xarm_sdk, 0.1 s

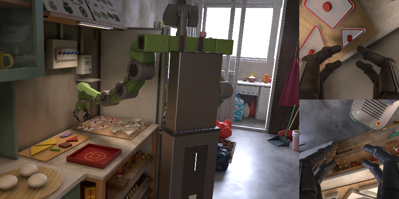R 326 -146 109, 0 0 -100, -46 89 0, 60, tips 18 -38 147, 18 37 147, -18 37 147, -18 -38 147. L 716 375 75, 34 0 -94, 1 100 0, 30, tips 18 22 147, 18 -23 146, -18 -23 146, -18 23 146. Base. Camera -1151 760 616, 88 -44 -20, -44 -90 5
right.set_servo_cartesian([326.3, -145.8, 109.4, 179.9, 0.1, -152.9])
right.set_gripper_position(403)
right.move_thumb(18.4, -38.3, 146.7)
right.move_index(18.4, 37.4, 146.8)
right.move_middle(-18.4, 37.4, 146.8)
right.move_ring(-18.4, -37.7, 146.8)
left.set_servo_cartesian([716.1, 375.4, 75.5, 179.9, 19.9, 179.5])
left.set_gripper_position(201)
left.move_thumb(18.4, 22.3, 146.5)
left.move_index(18.4, -23.5, 146.2)
left.move_middle(-18.4, -23.4, 146.0)
left.move_ring(-18.4, 23.3, 146.2)
base.move(0.0, 0.0, 0.0)

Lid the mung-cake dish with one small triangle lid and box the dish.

right.set_servo_cartesian([326.4, -145.7, 109.4, 179.9, 0.1, -152.9])
right.set_gripper_position(405)
right.move_thumb(18.4, -38.1, 146.7)
right.move_index(18.4, 37.8, 146.8)
right.move_middle(-18.4, 37.8, 146.8)
right.move_ring(-18.4, -38.0, 146.8)
left.set_servo_cartesian([716.5, 376.8, 60.3, 180.0, 19.8, 180.0])
left.set_gripper_position(151)
left.move_thumb(18.4, 17.3, 146.5)
left.move_index(18.4, -19.5, 146.2)
left.move_middle(-18.4, -19.4, 146.0)
left.move_ring(-18.4, 19.3, 146.1)
base.move(0.0, -0.1, 0.0)
